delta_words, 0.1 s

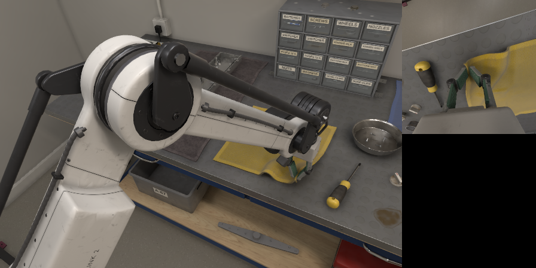R 207 731 553, 0 100 1, -81 -1 59, 4. Camera 1671, -8 69 72, 99 11 0

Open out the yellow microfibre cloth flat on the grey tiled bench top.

R right 14 down 16 near 22 ccw 3 close 4
